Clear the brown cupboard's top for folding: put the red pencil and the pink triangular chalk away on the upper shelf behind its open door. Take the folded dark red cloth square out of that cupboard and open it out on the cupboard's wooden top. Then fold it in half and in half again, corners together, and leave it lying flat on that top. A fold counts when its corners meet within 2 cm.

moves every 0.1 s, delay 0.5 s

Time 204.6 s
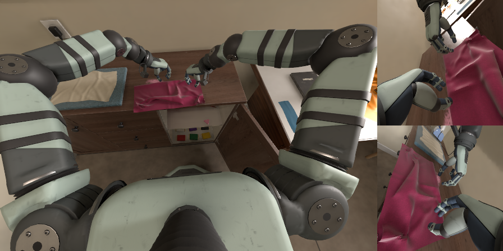C566 R505617360500600500420500560023t513522605i520557605m505557605r492534556e575541305 L468617368500600500417500445023t513478605i520442606m505443605r491466556e414548296

R503509512t500505500i500494500m500495500 L473512497500493500500t500495500i500507500m500506500
R503511509t500505500m500495500 L478515496500494500500t500495500m500505500
R502512507501500500500t500505500 L486515497500496501500t500498499i500503499m500502499
R502513504t500504499i499497499m500498499r500500499 L492515497500497501500t500493498i499505499m500504498r500500499
R501512501t501509497i498495498m500495498r500500498 L497513498t501487495i498507497m500507496r500500497
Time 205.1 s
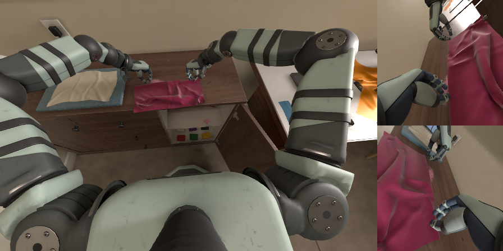C566 R505619370500600499423500564007t513529605i520548606m505548605r492534556e570544308 L447617366500600499428500431006t513470605i520451606m505451606r491466556e401548288

R501510500t501512496i498494498m500494497r500500497 L499511498t502481492i497510496m499509495
R501507499t502519492i497489495m499491495 L501507498
R501504499t502518492r500500498 L501504499r500500498
Rr500500498 L501501499r500500498
R501502499t502516493m499492496r500500498 Lr500500498
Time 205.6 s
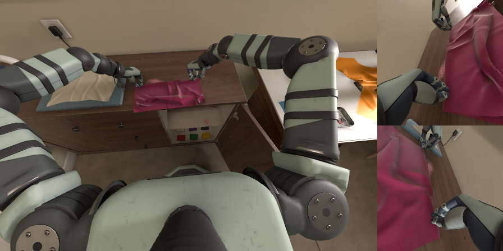C566 R507625375500600500424500565000t513535605i520542606m505543606r492534556e568549310 L437625365500600499435499424000t513466604i520458605m505457605r491466555e397552285

Rr500500498 Lm501506497r500500498
Rr500500498 Lr500500498
Rr500500498 Lr500499498
Rr500501498 L500501500r500499498
R501501500t502512494r500501498 L500501501
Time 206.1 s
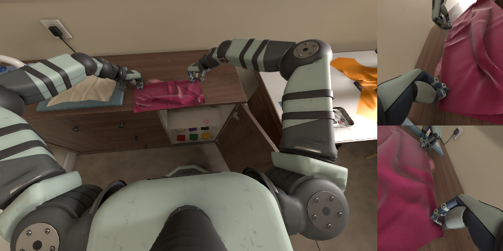C566 R507628376500600500424500565000t513540603i521538604m505540604r492534552e567551311 L437628365500600499435500424000t512461603i520459605m503460604r491466552e396554286

R501501501 L499500503500500500500r500499499
R502501502r500501499 L499500505r500499499
R503500503 L498500507
R503500504r500501499 L497500508r500499499
R502501505 L497500509
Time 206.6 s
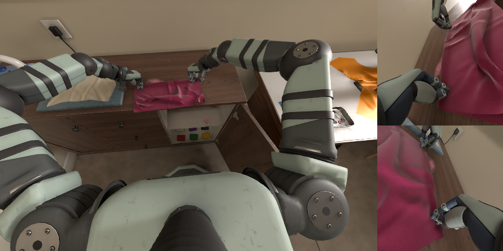C566 R506628376500600500424500565000t513542603i521537604m503538603r492534549e567551311 L437628365500600500435500424000t513461603i520459605m505460604r491465549e396554286

R502501505 L498500509
R502501505 L498500509
R502501504 L499500509
R502501504 L499500507
L499501504
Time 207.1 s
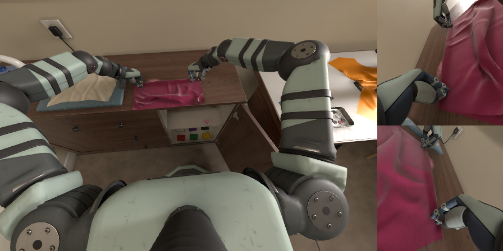C566 R507628377500600500424500565000t513542602i521538604m503537603r492536547e567551311 L435628368500600499435500424000t513461603i520459605m505460604r491464547e398554288

R501501501 L500501502
hold
hold
hold
R502498499 L500497499
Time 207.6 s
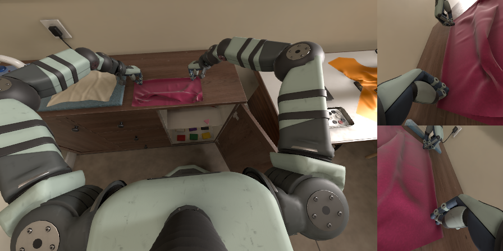C566 R507628380499600500424500565000t513543602i521538604m503537603r492536547e565552312 L435628373500600499435500424000t513461603i520459605m505460604r491464547e402555291

R502494499 L500493498
R500486496 L501487496501502500500t501491496i498505498m500502498r500501502
R498480491e504491497 L502482493501504499500t500498499i499501499m500499500r500502505
R496479483i496493497e507489496 L504481487502508498500t500507501i500495500m501492501
R494482476 L505483482502512497500t500504501i500498500m501496501r500502506
R493485472t500501500i498499500m501501500 L505486478503516497500t500507501i500495500m501494501r500501505
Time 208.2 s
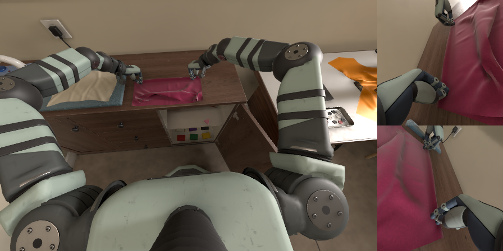C566 R508628380500600500424500565000t513543602i521538604m503537603r492536547e565553312 L435628373500600499435500424000t513461603i520459605m505460604r491464547e403555291

R493488470i498500500r500499502 L506489477503517497500t500508501i500493500m500493501e488500489
R493491469500498500500t500501500r500499503 L508491475502517497500t500510500i500490500m500490500
R493493469500495500500t500499500i498499499m501501500r500499504 L509493475502517496500t500510500i500490500m500490500
R494499469499491500500t500500499i498498499m501500500r500499503 L510496476502517496500
R494504469499488500500t500504498i498496498m500498499 L509499477502516496500
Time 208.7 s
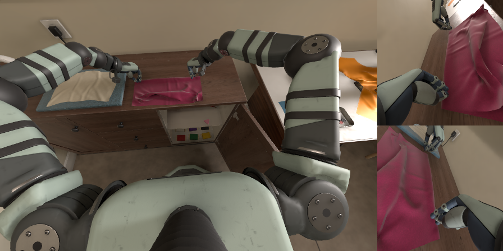C566 R506620374500600500424500565000t513543602i521538604m503537603r492536547e568547309 L436621369503600501427503432000t513465604i520455605m505455605r491466552e399551287

R495508470500487500500t501512494i497492496m500495497r500500499 L509501479501515496500
R496508473500488500500i497491496m499495497r500500498e507505500 L508501480501514496500
R498506479500491500500 L507501484501511497500
R500503487500494500500r500501498 L505500489501507498500
R501501493 L503500494
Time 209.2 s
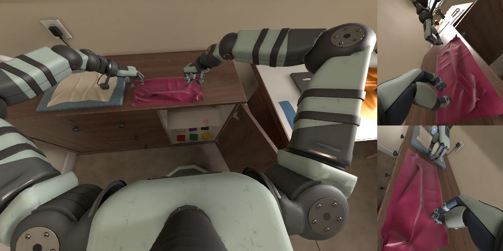C566 R502617359500600500420500559000t513542602i520541605m505539603r492535551e574541306 L440617357510599504410511457021t513477604i520444605m506443605r491466556e393551281

Rr500501498
Rm502496498
hold
hold
Rt501508496i498493497m499497499
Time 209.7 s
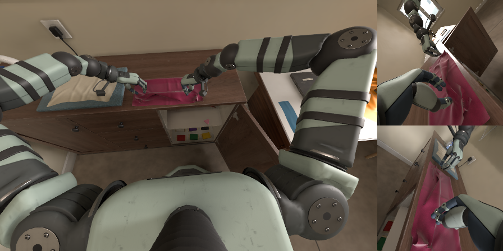C566 R500620347500600500410500544000t512544601i520540604m503538603r492535549e577542305 L443618348517599504404517478024t513479604i520443605m506442605r491466556e391551279

Rt501506497i498494498m500500501 L501499499
R501499499t501507497m500500501 L502499499
Rm501500500
Rt500499501i498498499m500503502r500500501
Rt500497501m500505502r500499503
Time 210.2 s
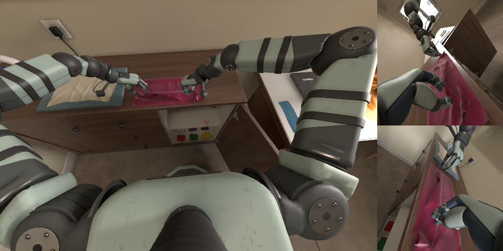C566 R500620347500600500410500543000t513544602i520540605m505535601r492536547e577542305 L444618348517599503404517478024t513479604i520443605m506442605r491466556e391551279

R501500499i499499499m500505503r500499504
Rt500501500i499497499m500504503r500499504
Rt501505498i498495498m500502502r500500501
Rr500500499
Rt501501499i499497498m501504502
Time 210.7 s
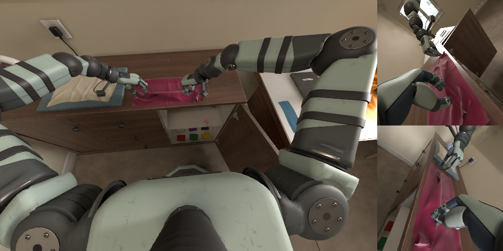C566 R500620347500600500410500543000t513543602i521541605m505535601r492536547e577542305 L444618348517599503404517478024t513479604i520443605m506442605r491466556e391551279

Rt501502499
Rt501503499m501503502
Rt501505498i498496498
Rt501503499i498497499m500503502
Rt500501500m500504503
Rt501503499m500503502
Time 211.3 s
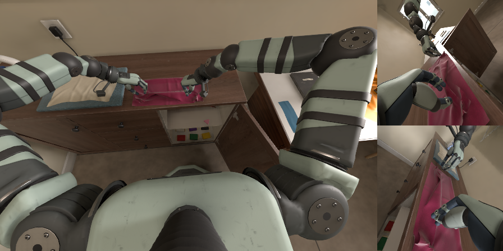C566 R500620347500600500410500543000t513543602i520540605m504534601r492535550e577542305 L444618348517599503404517478024t513479604i520443605m506442605r491466556e391551279

hold
Rt501502499m501504502
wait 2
Rt501503499i499496498m500503502
Ri499495498
Rt501505498m500502502
Rt501506497i498494498m500501501r500501499
Rt501505498i498495498
Rt501503498i498496498m500502501
Rt501501500i498497499m501503503
Rm501503502r500499501
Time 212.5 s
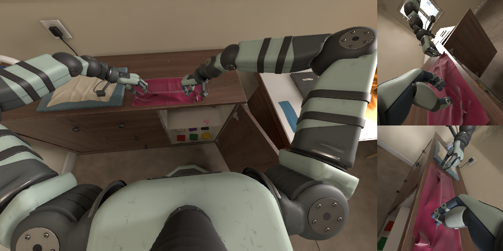C566 R500620347500600500410500543000t513544602i520541605m504535601r492535550e577542305 L444618348517599503404517478024t513479604i520443605m506442605r491466556e391551279

Rt501504498i498495498m500502502
Rt500499500i499498499m501505503
Ri499497499r500500501
Rt501505498i498495498m500502501
Rt501506497r500500499
Rt501505498
Rt501506498
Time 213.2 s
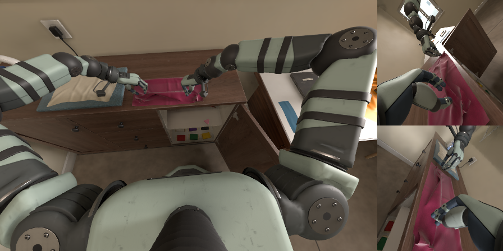C566 R500620347500600500410500543000t513543602i520541605m504534601r492535550e577542305 L444618348517599503404517478024t513479604i520443605m506442605r491466556e391551279

Rt502507497i498494497m500501501r500501499
R502501499t501505498i498495498m500502502 L500502497
R502504498t501504498i499495498 L501505495
R503508497t502505497m500501501 L501510493
R504511497t501504498m500502502 L500513491
R504512497t501505498i498495498m500502501 L500513492
R503511497t501507497i497494497m500501500 L500511494
R502510498t501505498i497495498m500501501 L501510496
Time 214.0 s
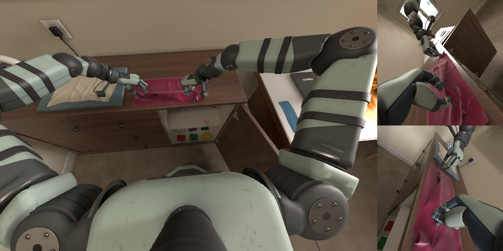C566 R500621347500600500410500543000t512544602i520541605m504534601r492536549e577542305 L444619347517599503404517478024t513479604i520443605m506442605r491466556e391551279

R502509499t501506497i498494497 L500509497
R501507499t502507496i498493497m500500501r500500499 L500507498
R501504499t502506497i498494497m500501501 L500505499
Rt502509495i497491496m500498500 L500502499
Ri497491496
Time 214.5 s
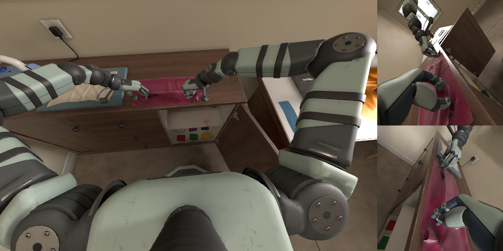C566 R502627346500600500410500543000t512545601i520540605m504535601r492536549e578545305 L444625344517599503404517478024t513479604i520443605m506442605r491466556e389554278

Rr500501499
hold
R501501499m500499499
L500500499
Ri496494497 L498500498
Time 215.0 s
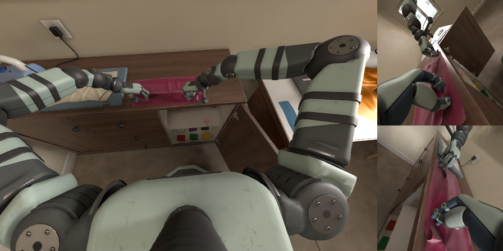C566 R502629346500600500410500543000t513545601i521538604m504534601r492536548e578546306 L443628344517599503404517478024t513479604i520443605m506442605r491466556e389555278

L496500497
Rt502508496 L495499497t500502500
Ri497493497 L495499496
L494500496
Ri498492496 L493500496
L493499497
L493499497
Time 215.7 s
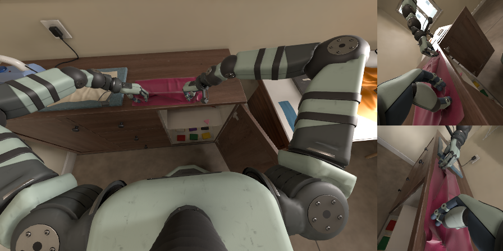C566 R501629346500600500410500543000t512546601i519538604m504534601r492537547e578546306 L442628344517599503404517478023t513478604i520443605m506442605r491466556e388555278

Rt505507497 L493500496t500501501
L494500496
L494499496
L495499497t500503501
hold
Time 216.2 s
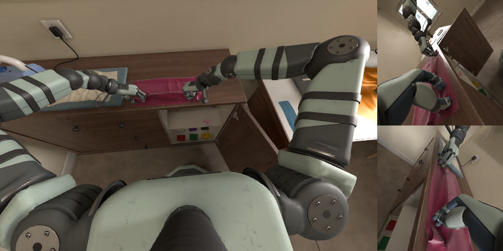C566 R502629346500600500410500543000t509547600i515537604m504532600r492537547e578546306 L439628342517599503404517478024t513479604i520443605m506442605r491466556e387555276

hold
Lt500501500
hold
R501499499
R501497499 Lt500501499
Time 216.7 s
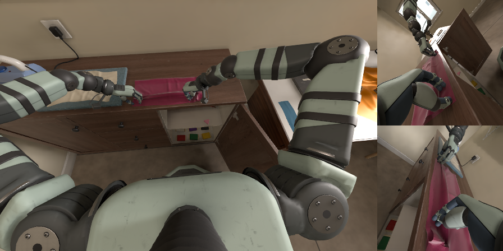C566 R502629346500600500410500543000t510546600i516537603m504532600r492537547e578546306 L435628341517599504404517478024t513479605i520443605m506442605r491466556e386555274

R501492499500499500500t505506498i501494498m500502502r500499500
R502486500500496501500t504497501i503500500m501507504r500498503
R503483501501493503500t503490503i503505501m500510504r500498506
R506484501502489505500t501482504i502512501m500515504r500500506 Lt500499500
R508486501502485506500t500487504i501508501m501513505r500499505
R512490501502483507500t500484505i502510502m501515506r500499504
R513494500501483507500i501509503
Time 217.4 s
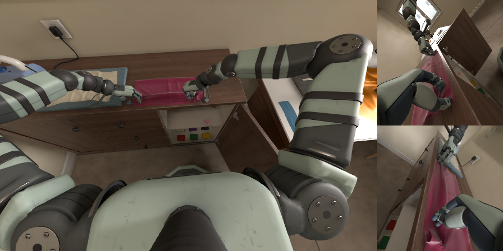C566 R502627346500600500409500542000t511547600i517537604m504533600r492536547e578545306 L435628341517599503404517478025t513480604i520443605m506442605r491466556e386555274

R513498499501484507500t500480505i502512503m501517507
R511499498501486506500t500477505i502514502m501516506
R508500498500490504500t500475506i501516503m501521507e504509501
R506500498500494502500i501515503
R503500498500497501500m501516505
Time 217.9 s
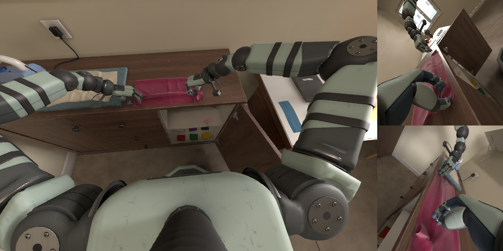C566 R505620347490600502402490519000t512546599i519541603m504535598r492534555e584545303 L435628341517599503404517478024t513479604i520443605m506442605r491466556e386555274

R501499499m500505501
Rt500498500i500501500
hold
R499502499
R497507499 L500501499e500506502
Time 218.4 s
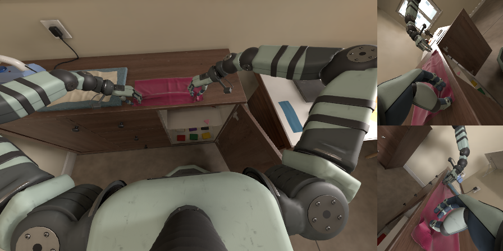C566 R509620346483598500402483501018t513524604i520556605m505555604r492534556e588548302 L435628341517599503404517478024t513479604i520443605m506442605r491466556e385555274

R496510498 Le500506502
R498511498
R501510499
R503510499 Lt500501501
R504509498
R504507498 Lt500502501
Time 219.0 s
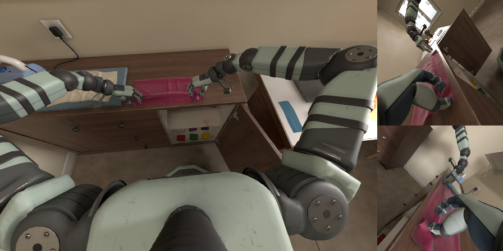C566 R509622346482598500402482500024t513521605i520557605m505557605r492534556e587549303 L435628341517599503404517478024t513479604i520443605m506442605r491466556e385556274

R504504499
R505503499 Lt499502500
R507502499
R508502498
R507502498t500496501
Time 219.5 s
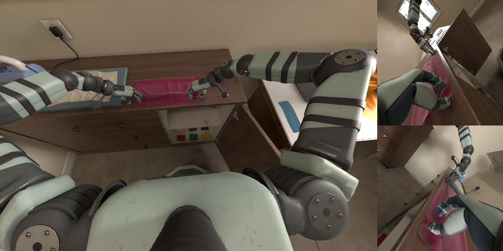C566 R509627346483598500402483500024t513521605i520557605m505557605r492534556e587552304 L435628341517599503404517478023t513478604i520443605m506442605r491466556e385556274

R505502498t500494501 Lt500503501
R504502498
Rt500492501
Rt500492501
Rt500492501 Lt499503500
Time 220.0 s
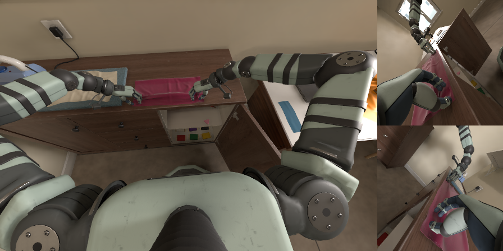C566 R511628346482598500402482500020t513525604i520557605m505557605r492534556e588552303 L435628341517599503404517478023t513478604i520443605m506442605r491466556e385556274

Rt500492501
Rt501492501
Rt501491501 Lt499504500
hold
Rt501492502
hold
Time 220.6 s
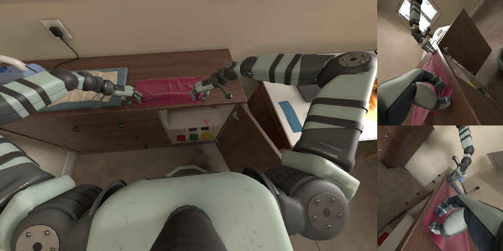C566 R512628345482598500402482500022t512523604i520557605m505557605r492534556e589552303 L435628341517599503404517478023t513478604i520443605m506442605r491466556e385556274

hold
Rt500492501
Rt500492501
R502503499 Lt500504501
R502500499 L500497500
R501495499i500501500m500501500 L499493500i500499500
R498489498 L499487501
R493484497500500499500t500498500 L500482503t500499500m500499500
R484482495500499499500t500504499 L498480506500501502500
R474482495500498498500t500505499i500501500m500501500 L496481510499501503500i500499500
R463485495500497497500 L494482516499502504500
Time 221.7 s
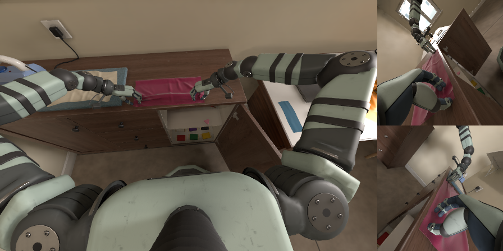C566 R512627345483598500402483500026t513518605i520557605m505557605r492534556e589552302 L435628341517599503404517478026t512481605i520443605m506442605r491466556e385556274

R456486496500496497500i500501500m500502500e465494513 L492484520499502504500i500499500m500499500
R453488495500495497500i500501500m500501500e460496513 L492485523500502505500i500499500
R453490495500496496500e457496511 L494487523499501505500
R453491494501496496500e455496509 L496488523500502505500
R453493493501496497500 L497492522501502505500
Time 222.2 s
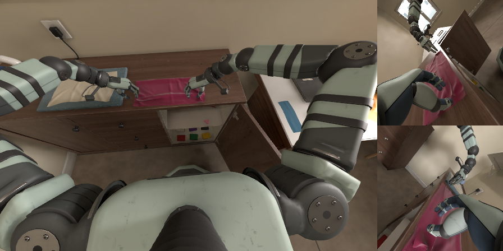C566 R504620344485599500401485498028t513518605i520559605m505559605r492534556e585547303 L433619344514599502403514479027t512481605i520441605m506441605r491466556e387552275

R454497495501495497500 L499497521502502504500
R454500497501495497500 L502501519503502503500
R454503499500495498500 L504505517505502503500
R455504500500495498500 L506508516506501503500
R456506501501495498500 L508508516507501502500
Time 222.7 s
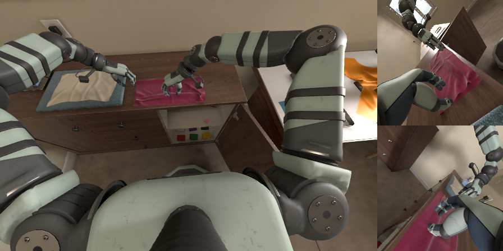C566 R480614342492600499401492491028t513519605i520560605m505560605r492534556e565543309 L430612357506600501402506483028t512481605i520440605m506440605r491466556e398546284

R458507500501496498500 L509508516507502502500
R463506499501496498500 L508507514506502502500
R472503499501497499500 L506506510504501502500
R481502499501498499500 L504503506503501501500
R490501499501498500500 L503501503
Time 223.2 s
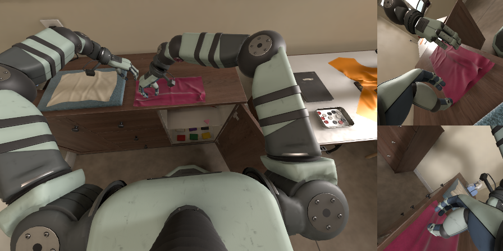C566 R455615342497600498402497482028t513519605i520560605m505560605r492534556e539546310 L431614367501600508401502486028t512481605i520440605m506440605r491466556e407548292

R497501499 L502500500501500500500
hold
hold
hold
hold
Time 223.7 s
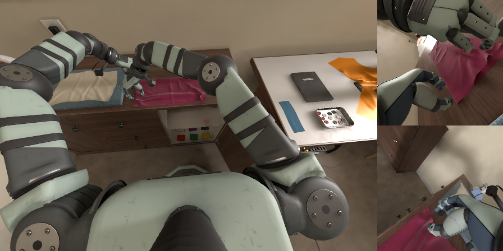C566 R440618342500600499403500476028t513519605i520560605m505560605r492534556e517555304 L434617373499599516401501489028t512481605i520440605m506440605r491466556e411552295

R502499498
hold
R503498498
hold
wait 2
R501502497 L502502498
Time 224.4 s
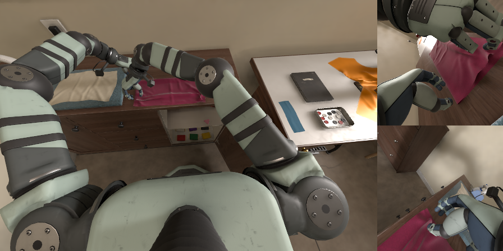C566 R439618342500600500403500475028t513519605i520560605m505560605r492534556e516556304 L434618374499599517401501489028t512481605i520440605m506440605r491466556e411552295

R502505496t500501500i500499500m500499500 L504505497
R503509495t500504499r500500499 L507510496
R505513494t500501500 L509514496
R505515493 L508515497
R504515494 L506514497500500501500
R503513496r500500501 L504512498
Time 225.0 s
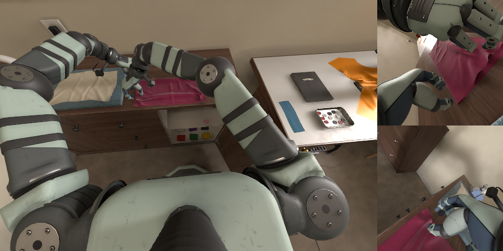C566 R439618342500600500403500475028t513519605i520560605m505560605r492534556e516556304 L434618374499599517401501489028t512481605i520440605m506440605r491466556e411552295

R503510498 L502510499
R502506499 L501507499
R502504499 L501504499
R502502499
hold
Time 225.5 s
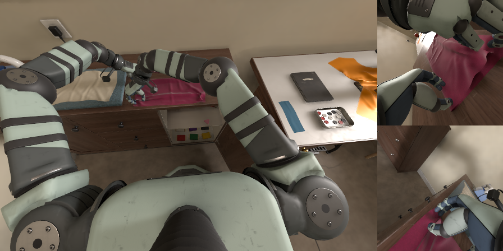C566 R440625340500600499403500475026t513520605i520559605m505559605r492534555e518557306 L437625373498599517401500489028t512481605i520440605m506440605r491466556e410555296

hold
Rt500502500i500499500m500499500 Lt500498500i500501500m500502500
R502502499t500503500 L501502499t500495499
R503502500t500510498i499495499m500496499r500500498 L502503499t501490498i500503500m499504499r500500499
R504503500t501517495i499492498m500492497 L503503500t501485496i500507499m499507498r500500497
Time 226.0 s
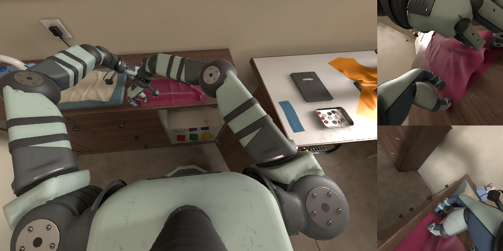C566 R441628340500600500403500475026t513520604i520559605m505559605r492534556e518559306 L437628373498599517401500489028t512481605i520441605m506440605r491466556e410557297

R504503500t501518494i499491498m500492497r500500497 L503503500t502483495i499508498m499508497
R504502499m500494498 L503503499t501487495i499507498m500507497
R504501500t501506498i500496499r500500498 L503502499t501492497i499505499m500505498r500500498
R505502500i500497500m500497500r500500498 L503501499t500496499i500503500r500500498
R505502500t500504500i499496500m500496500r500500498 L503501499t498513505i501494502m501495503r500500503
R505502500t500505499r500500498 L504501499t498510505i501497502m501498503
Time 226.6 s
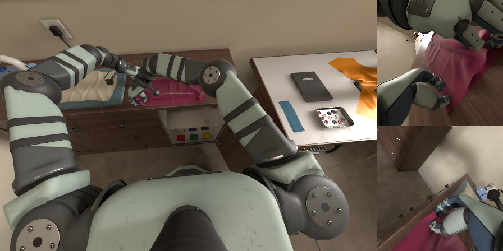C566 R441628341500600500403500475014t513528603i519555604m505555604r492534554e519559307 L438628373499599517401501489015t513472603i520444605m505445605r491466554e411557297

R505503500t500506498i499495499m500495499r500500498 L504502499500500500500t499506504i501498502m500500503
R505503500t501507497i500494498r500500498 L504502499m500503501
R505503500t501508497i500493498m499495498r500501498 L504502499t500497501i501500502m500504501
Lt500496500i501501501m500505500
Rr500501499 Lt500495500i501502501m500505500
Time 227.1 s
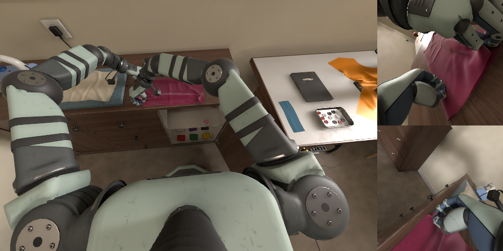C566 R443629341499600500403499475000t514538600i519550604m505549603r492534551e520559307 L439629373498599517401500489000t514462600i519451603m505451602r492466552e411557297

Rm500494498r500501499 Lt500495500i501502501m500506500
Lt500495500i500502501m500506500
Lt501494499i500503500m500506499
Rt500509497i499493498r499501499 L500504498i500504500
hold
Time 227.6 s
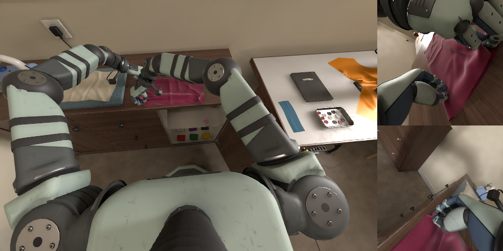C566 R444629341499600500403499475000t514538601i520549604m505548604r492534548e521558308 L440628374499598517401501488001t512467605i519454604m505453606r491466555e412557298

Li500504499
Rt501510496i498493498m500494498 Lt500491497i499502499m499506497
Lt501484494i498505498m498509495r500500498
Lt502477491i497507497m498512494
Rt501511495i499492497m499494497 Lt502479491i498507497r500500497
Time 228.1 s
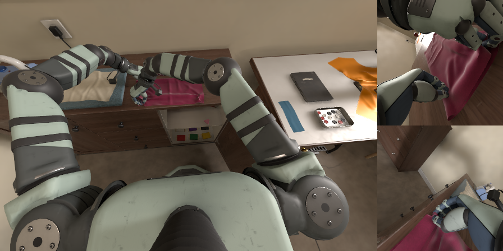C566 R444629341499600500403499475000t514537602i520548604m505547604r492536547e521558308 L441628374499598518401501489000t513464605i520458605m506458607r491466555e412557298

Lm500510494
R503501499 L500501499r500500498
R503498499m500494497 L501497498r500500498
R504492499 L502492498r500500498
R505486498 L504485499r500500498
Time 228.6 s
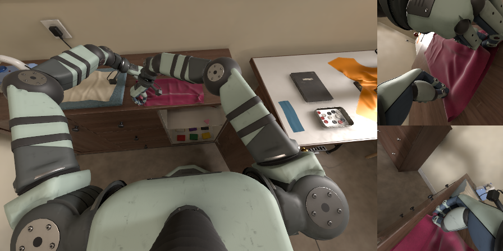C566 R443628341499600500403499475000t514537602i519548605m505547604r491536547e521558308 L441628374499598517401501489000t512460604i519460605m504460606r491466554e412557298

R505485498 L505484498r500499498
R504489499 L504487498r500499498
R503493500 L502493499r500499498
Lt499504501i499498501m500498500r500499500
Lr500500503
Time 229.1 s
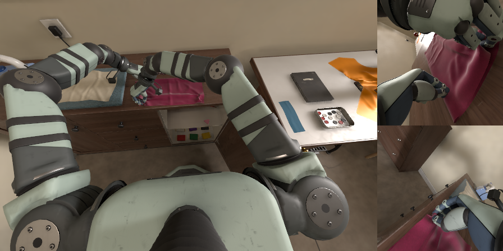C566 R445627341500600499403500475000t514537602i520548605m505546604r491536547e522557307 L441627373498599517401500488000t513459604i521460605m505461605r492466550e412556297

Lt500503500r500501505
Lr500501505
Lt500500499i500501499r500501504
Lt500497499i500502499m500502499r500500502
Lt501494498i499503499m500503498
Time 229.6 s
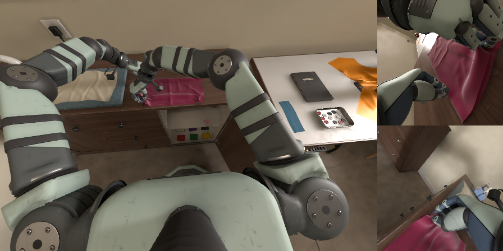C566 R446623341500600500403500475000t514537602i520548605m505546604r491536547e524553307 L442622373498599517401500489000t513461604i521458606m505459606r491465548e412553296

Lt501492498i499503499m500504498r500499498
Lt501495498i499501499m500502498
Lt500497499i499501499m500501499
Lt500499500i499500500r500501501
Lt501495498i499502499m499503498
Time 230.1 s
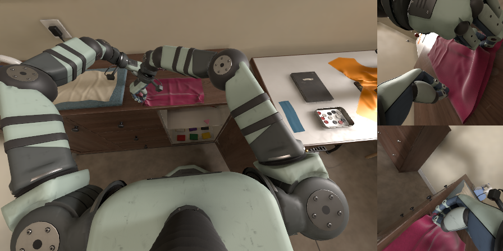C566 R446623341500600500403500475000t514537602i520548605m505546604r491536547e524553307 L442622373498599517401500489000t513462604i520459605m505459605r492466554e412553296

Lt501496499i500501500m499502499
hold
Lt501495498i499502499m500503499r500499499
Li499502499m500502499
Lt501496499
Lt501495498m500503498
Lt501494498i500502499
Lt501496499i500501500m500502499
Lt501494498i499502499m500502499
Lt501495498i499501499
